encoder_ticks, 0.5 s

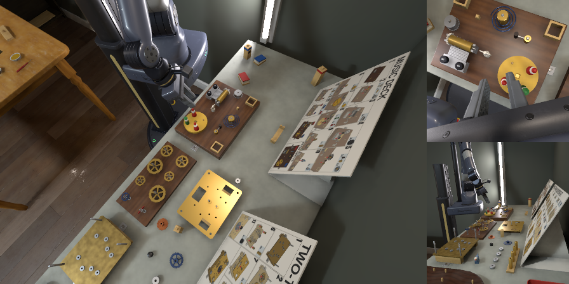R joints 70 16 124 35 45 -117, 234 -219 135, 39 14 -91, 34 -94 0, 28. Torso joints 505. Base. Camera 482 -596 720, -20 38 -90, 95 30 -8
2845,2233,3462,2449,2558,721,28,505,0,0,2048

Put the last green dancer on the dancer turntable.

2844,2233,3463,2450,2558,721,28,505,20,30,2003
